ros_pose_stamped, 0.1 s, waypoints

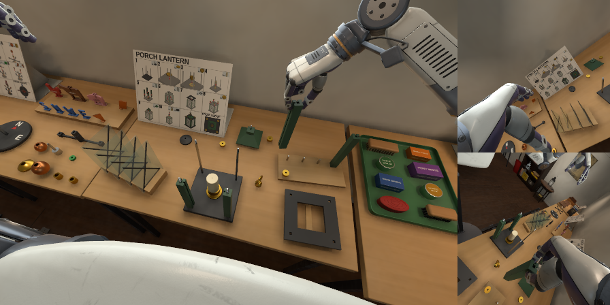R 531 -55 1111, 0 -1 -100, -30 95 -1, 8, tips 15 29 124, 16 60 125, 7 45 63, -10 42 56, -22 42 51. L 358 485 1269, 0 0 -100, -100 0 0, 96, tips 15 12 123, 21 -106 124, 4 -106 125, -13 -107 122, -28 -104 102. Base. Head 14 55. Camera 120 17 1452, 56 14 -82, 24 -97 0
right_pose: {position: {x: 0.5314, y: -0.0550, z: 1.1115}, orientation: {x: -0.151, y: 0.989, z: -0.004, w: 0.000}}
right_gripper: {position: 0.0085}
right_thumb: {thumb_x: 0.0148, thumb_y: 0.0290, thumb_z: 0.1240}
right_index: {index_x: 0.0155, index_y: 0.0603, index_z: 0.1249}
right_middle: {middle_x: 0.0065, middle_y: 0.0446, middle_z: 0.0628}
right_ring: {ring_x: -0.0104, ring_y: 0.0425, ring_z: 0.0558}
right_little: {little_x: -0.0220, little_y: 0.0418, little_z: 0.0511}
left_pose: {position: {x: 0.3582, y: 0.4852, z: 1.2686}, orientation: {x: -0.707, y: 0.707, z: 0.000, w: 0.000}}
left_gripper: {position: 0.0960}
left_thumb: {thumb_x: 0.0150, thumb_y: 0.0120, thumb_z: 0.1231}
left_index: {index_x: 0.0211, index_y: -0.1057, index_z: 0.1242}
left_middle: {middle_x: 0.0040, middle_y: -0.1062, middle_z: 0.1253}
left_ring: {ring_x: -0.0126, ring_y: -0.1069, ring_z: 0.1215}
left_little: {little_x: -0.0282, little_y: -0.1044, little_z: 0.1022}
base: {forward: 0.0000, left: 0.0000, turn_left: 0.000}
head: {pan: 0.240, tilt: 0.961}

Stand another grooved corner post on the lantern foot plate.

right_pose: {position: {x: 0.5132, y: -0.0155, z: 1.1373}, orientation: {x: -0.334, y: 0.943, z: -0.004, w: -0.003}}
right_gripper: {position: 0.0000}
right_thumb: {thumb_x: 0.0170, thumb_y: 0.0450, thumb_z: 0.1193}
right_index: {index_x: 0.0183, index_y: 0.0456, index_z: 0.1199}
right_middle: {middle_x: 0.0065, middle_y: 0.0446, middle_z: 0.0627}
right_ring: {ring_x: -0.0097, ring_y: 0.0420, ring_z: 0.0562}
right_little: {little_x: -0.0216, little_y: 0.0418, little_z: 0.0510}
left_pose: {position: {x: 0.3583, y: 0.4849, z: 1.2679}, orientation: {x: -0.707, y: 0.707, z: 0.000, w: 0.000}}
base: {forward: 0.0001, left: 0.0000, turn_left: 0.001}
head: {pan: 0.251, tilt: 0.958}
